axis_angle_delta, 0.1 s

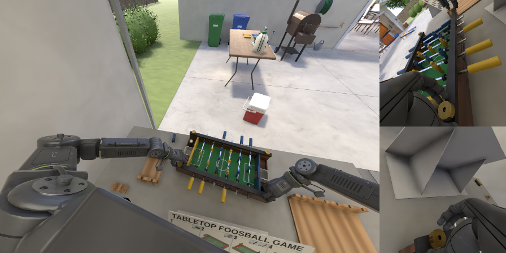R 398 -260 104, 1 1 -100, -70 72 0, 38, tips 13 14 105, 20 65 105, 5 64 106, -9 34 53, -19 33 48. L 385 190 102, -2 2 -100, -55 83 3, 38, tips 13 -14 104, 20 -64 105, 6 -65 105, -8 -34 53, -18 -33 48. Base. Camera 127 29 745, 62 24 -75, 36 -93 0

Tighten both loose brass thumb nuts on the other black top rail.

right position: 0.0 0.0 -0.1; rotation: -0.03 0.02 1.00 22.5; gripper: 3.8; thumb: 0.0 0.0 0.0; index: 0.0 0.0 0.0; middle: 0.0 0.0 0.0; ring: 0.0 0.0 0.2; little: 0.1 0.0 0.1
left position: 0.1 -0.2 0.1; rotation: -0.02 -0.04 1.00 33.0; gripper: 3.8; thumb: 0.0 0.0 0.0; index: 0.0 0.1 0.0; middle: 0.0 0.0 0.0; ring: 0.0 0.0 0.1; little: 0.0 0.0 0.1
base: 0.0 0.0 0.0
